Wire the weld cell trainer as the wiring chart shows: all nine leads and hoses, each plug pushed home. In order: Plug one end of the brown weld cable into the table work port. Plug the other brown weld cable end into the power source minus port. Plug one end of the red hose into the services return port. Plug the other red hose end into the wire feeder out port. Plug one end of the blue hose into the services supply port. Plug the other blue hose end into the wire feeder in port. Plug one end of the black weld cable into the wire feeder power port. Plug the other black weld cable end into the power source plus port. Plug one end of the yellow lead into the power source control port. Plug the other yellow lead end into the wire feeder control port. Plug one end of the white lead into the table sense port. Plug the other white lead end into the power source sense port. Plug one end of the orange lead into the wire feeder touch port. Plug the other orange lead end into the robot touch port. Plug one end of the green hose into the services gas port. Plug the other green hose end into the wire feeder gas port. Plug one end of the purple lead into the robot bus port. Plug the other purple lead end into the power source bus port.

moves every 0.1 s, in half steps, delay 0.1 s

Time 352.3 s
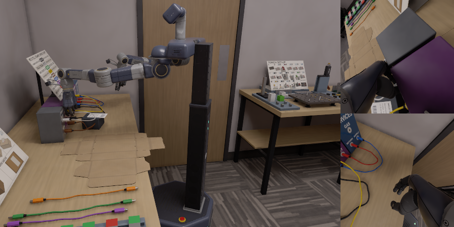C521 R402625704481592465495534594024t514527625i524566625m507566625r490540566l479539560e469586746 L350639606493591542472458586009t512467625i524442626m501443625r490457556l478458551e415575573

L481498493t508464484i497517493m505515492
L481500495
L481500497
L482500501
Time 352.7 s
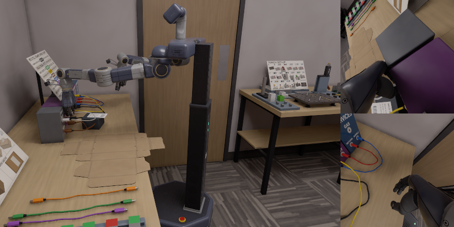C521 R402625704481592465495534594024t514527625i524566625m507566625r490540566l479539560e469586746 L349639605494591542472458586009t509466624i523442626m504441626r490457556l478458551e414575574

L487500504
L494500501
L500500500
L502500500
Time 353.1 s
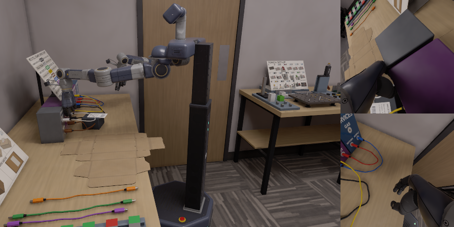C521 R402625704481592465495534594024t514527625i524566625m507566625r490540566l479539560e469586746 L349639605493591542472458586009t508465624i523441626m505440626r490457556l478458551e414575574

L500498500
hold
hold
L502498502t505482494i499509497m500510496
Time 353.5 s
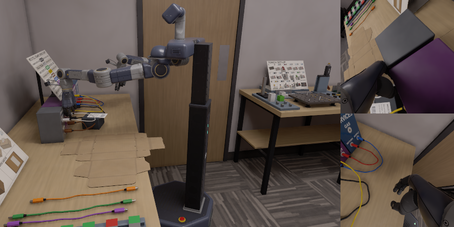C521 R401625704481592466495534594024t514527625i524566625m507566625r490540566l479539560e469586746 L349639605492591542472458586009t509465624i524441626m505440626r490457556l478458551e415576572

L507500503500500500500t499500500i500501500m500501500
L513502506500498500500t500501500i500499500m500499500
L521502507500496500500t500502500i499497500m500497500
L526502508500494502500t500503499i499496499m500496499e502500488
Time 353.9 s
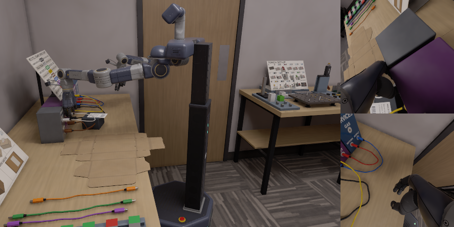C521 R401626704481592465495534594024t514527625i524566625m507566625r490540566l479539560e469586746 L349639605492591542472458586013t509467625i524440627m506439627r490457556l478458551e415576571

L522502509500494502500t501505499i499495499m500494499r500501502l500501501
L513500504500496500500t503504500i500497500m500497499r500503503l501503503
L506500501t504501500m500500499r500501505l500501504
Lt504499501i501500500r500501503l500501503
